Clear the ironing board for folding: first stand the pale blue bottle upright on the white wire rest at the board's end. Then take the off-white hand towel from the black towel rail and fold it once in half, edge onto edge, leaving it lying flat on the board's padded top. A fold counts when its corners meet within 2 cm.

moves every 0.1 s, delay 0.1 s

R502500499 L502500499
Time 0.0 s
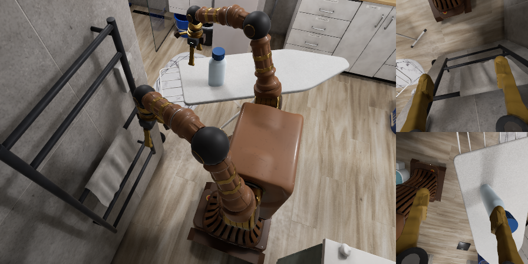C558 R494711487500600500532500595100e554634438 L457707374500600500469500405100e512634319

R503499501501503500500
R505499503502507501500
R508500505503512501500
R511500507504516501500
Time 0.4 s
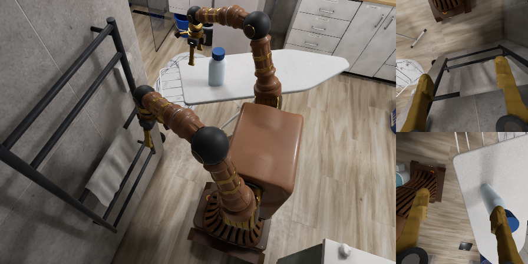C558 R494711487500600501536499593100e554634437 L457708374500600500469500405100e512634319

R513501509505519502500
R514501510505521502500
R515501510506522502500
R515501510506523501500
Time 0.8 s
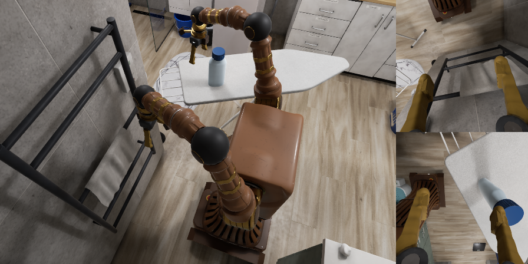C558 R498712490498600506555496583100e554633434 L457708374500600500469500405100e512634319

R514501510506523501500
R514501510506523502500
R514501511505523502500
R515501511506523502500
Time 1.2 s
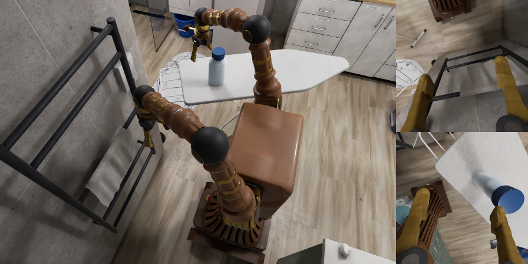C558 R502713494499599513575492566100e552633430 L457708374500600500469500405100e512634319

R515501510505522501500
R514501510506522501500
R514500510506522502500
R514501511506523502500
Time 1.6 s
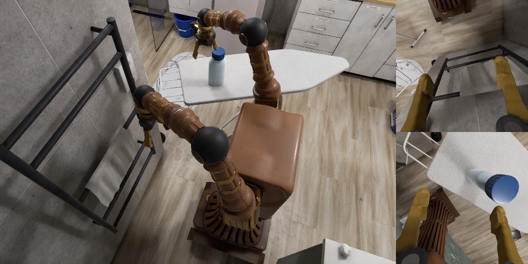C558 R506713498501598519589490544100e549633426 L457708374500600500469500405100e512634319

R515501511506523502500
R515501510506523501500
R515501510506522501500
R514500510505522502500
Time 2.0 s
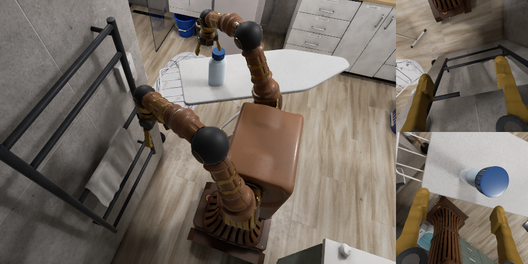C558 R510714501505597524598490518100e545634423 L457708374500600500469500405100e512634319

R515500510505523502500
R515501510505523502500
R515501510506523501500
R515501510506522501500
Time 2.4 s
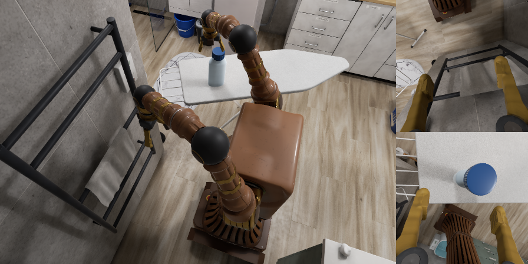C558 R514714505510596528599492492100e541636422 L457708374500600500469500405100e512634319

R515501510506522501500
R515501510506522502500
R514501510506522502500
R514500510506522502500
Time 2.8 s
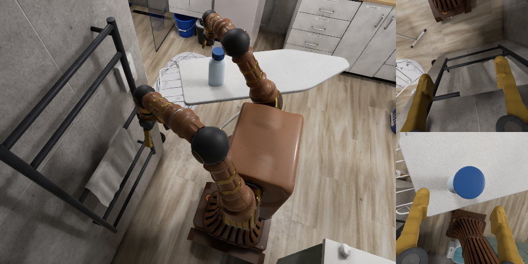C558 R519715509516594531594495466100e535639421 L457708374500600500469500405100e512634319

R513501509505520501500
R512500507504517501500
R509500505503512501500
hold
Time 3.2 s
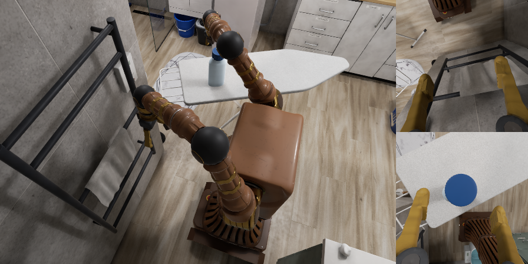C558 R522715512521593532584499446100e531642422 L457708374500600500469500405100e512634319

R504499501501503500500
hold
R502499499
hold
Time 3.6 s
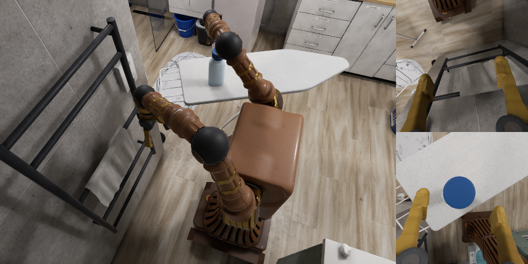C558 R523715512522592532582500443100e530643422 L457708374500600500469500405100e512634319

hold
hold
R503499499
hold
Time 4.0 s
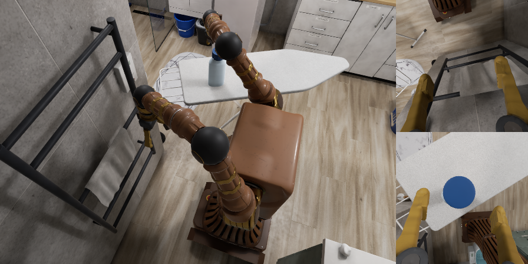C558 R523715512522592532582500443100e530643422 L457708374500600500469500405100e512634319

hold
hold
R502499499
hold
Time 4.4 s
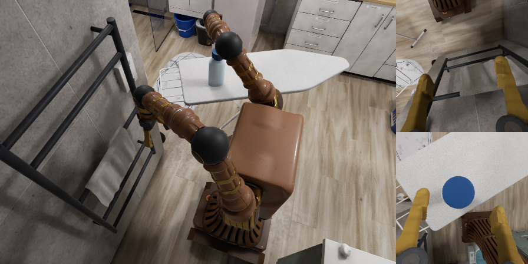C558 R523715512522592532582500443100e530643422 L457708374500600500469500405100e512634319

hold
R503511503
R505523507
R506536511
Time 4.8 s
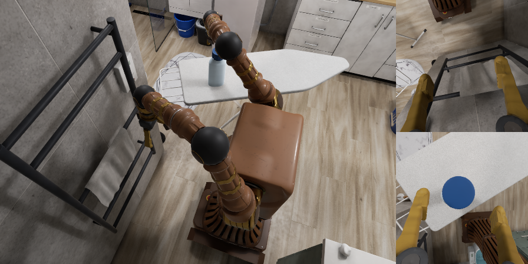C558 R523717512522592532582500443100e530643422 L457708373500600500469500405100e512634319

R507542513500500500490
R506539512
R506532510
R504520506
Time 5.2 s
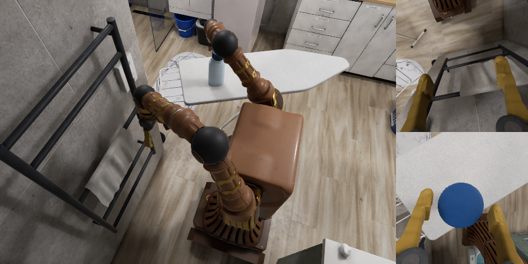C558 R525730517522592531582500443090e527646429 L457708374500600500469500405100e512634319

hold
hold
R502500499500500500460
R502499500500500500460
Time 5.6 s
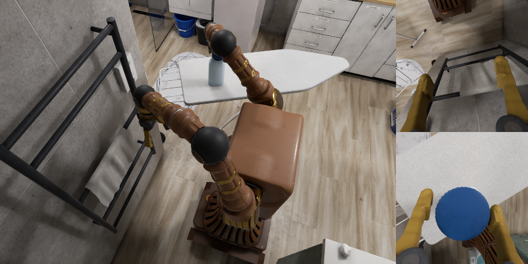C558 R525734518522592532582500443090e526648432 L457708373500600500469500405100e512634319

R502499500500500500460
R502499500501500500460
R502499500501500500490
R502499500500500500490
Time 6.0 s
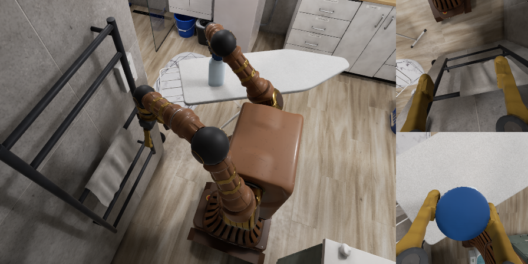C558 R525734518522592532582500443071e526648432 L457708374500600500469500405100e512634319

R502499500500500500490
hold
hold
hold
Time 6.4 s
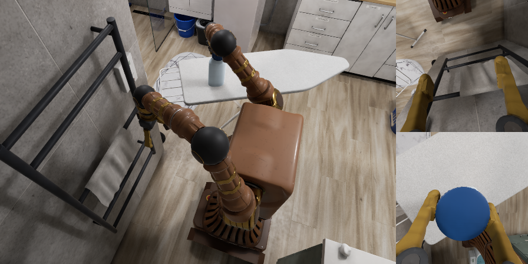C558 R525734518522592532582500443070e526648432 L457708373500600500469500405100e512634319

hold
hold
R502485500
R499473500500499501500
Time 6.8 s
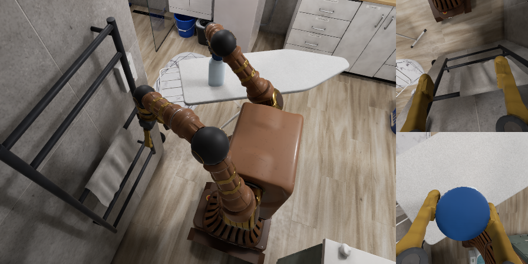C558 R525734518522592532582500443070e526648432 L457708374500600500469500405100e512634319

R490466501501493501500
R478467500501486501500
R469478500501480500500
R464487501501477500500
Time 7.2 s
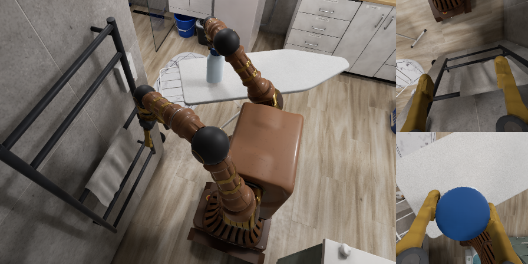C558 R521726518519592533587500451070e528646430 L457708374500600500469500405100e512634319

R463494501501475501500
R463496500501475501500
R463496500500475501500
R463496500500475500500
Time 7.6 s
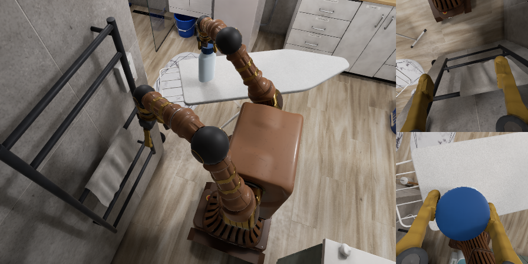C558 R508724519509592538597500477070e530644430 L457708374500600500469500405100e512634319

R463497501500475500500
R463496501501475501500
R463496500501475501500
R463496500500475501500
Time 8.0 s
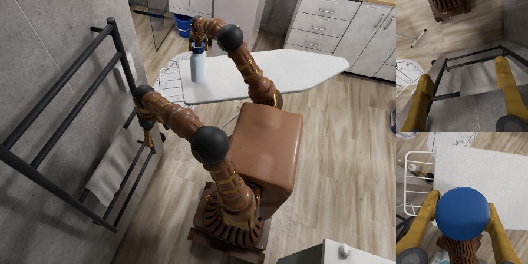C558 R495725520499592539600499505070e532644433 L457708374500600500469500405100e512634319

R463497500500475501500
R463497500500475501500
R463497499500475501500
R464496499501475500500
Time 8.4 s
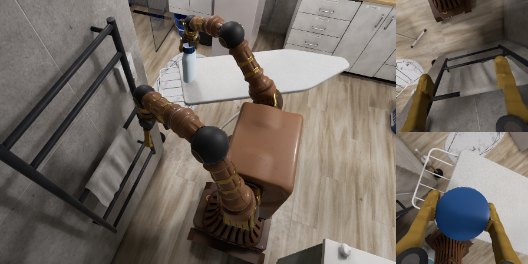C558 R483725520489592537595500530070e534645439 L457708374500600500469500405100e512634319

R464496499500475500500
R464496499501475501500
R464496499500475501500
R465497499500475501500
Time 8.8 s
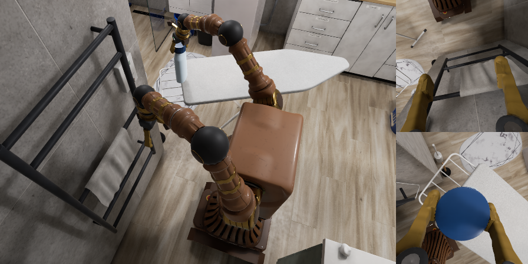C558 R469725520478592532581500559070e534648446 L457708374500600500469500405100e512634319

R465497499500476501500
R467499499501477501500
R474509498501481501500
R483520498501486501500
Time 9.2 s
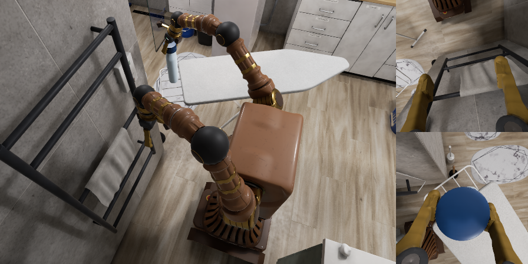C558 R456725520470592524562500579070e532655454 L457708374500600500469500405100e512634319

R492527497
R499527498
R502522497
R503515497
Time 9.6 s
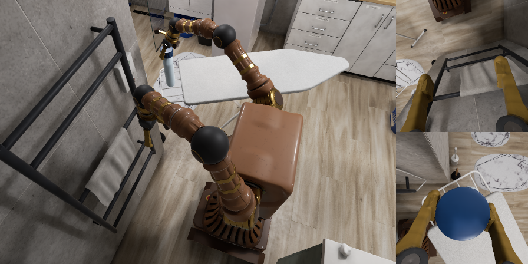C558 R452735521467592522554500584070e529660458 L457708374500600500469500405100e512634319

R504508497
hold
hold
hold
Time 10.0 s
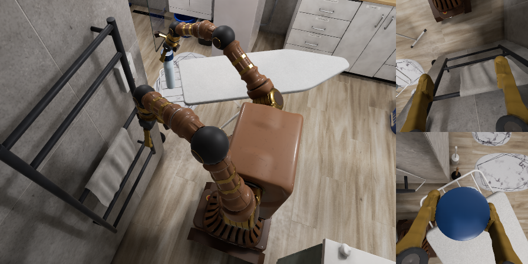C558 R452739520467592521554500584070e528662459 L457708374500600500469500405100e512634319

hold
hold
hold
R503495498
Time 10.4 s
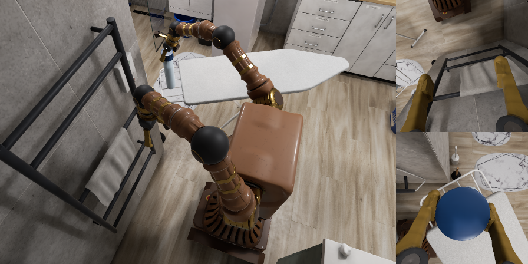C558 R452739520467592521554500584070e528662459 L457708374500600500469500405100e512634319

hold
hold
hold
R504497497
